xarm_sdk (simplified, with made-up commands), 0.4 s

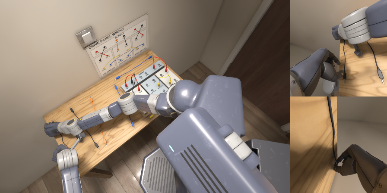R 772 -121 12, 62 -53 -58, 65 76 1, 2, tips 14 34 125, 16 57 127, 7 44 75, -10 40 66, -22 39 59. L 571 21 84, -5 5 -100, -96 26 6, 11, tips 15 -29 125, 15 -65 125, 7 -44 74, -10 -40 66, -21 -39 60. Base. Camera 154 71 957, 11 -44 -89, -98 -18 -3
right.set_servo_cartesian([772.1, -120.7, 11.7, 179.4, 54.8, 138.9])
right.set_gripper_position(17)
right.move_thumb(14.5, 33.6, 125.5)
right.move_index(15.6, 57.3, 127.0)
right.move_middle(6.6, 43.7, 74.5)
right.move_ring(-9.7, 40.3, 65.7)
right.move_little(-21.5, 38.9, 59.3)
left.set_servo_cartesian([570.9, 21.4, 84.2, 176.7, 2.0, -105.1])
left.set_gripper_position(94)
left.move_thumb(15.3, -28.8, 124.5)
left.move_index(15.2, -65.4, 125.1)
left.move_middle(6.7, -43.5, 74.1)
left.move_ring(-10.0, -40.3, 65.9)
left.move_little(-21.1, -39.2, 59.9)
base.move(0.0, 0.0, 0.0)

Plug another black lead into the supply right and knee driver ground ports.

right.set_servo_cartesian([770.5, -123.3, 16.8, 179.8, 53.6, 138.5])
right.set_gripper_position(0)
right.move_thumb(17.2, 52.7, 118.3)
right.move_index(19.7, 38.2, 118.5)
right.move_middle(6.6, 43.7, 69.8)
right.move_ring(-9.7, 40.3, 61.5)
right.move_little(-20.7, 39.4, 55.9)
left.set_servo_cartesian([571.3, 21.0, 84.1, 176.7, 2.0, -105.1])
left.set_gripper_position(93)
left.move_thumb(15.5, -29.2, 124.3)
left.move_index(15.1, -65.2, 125.0)
left.move_middle(6.6, -43.7, 74.2)
left.move_ring(-10.1, -40.0, 65.8)
left.move_little(-20.8, -39.2, 59.9)
base.move(0.0, 0.1, 0.0)
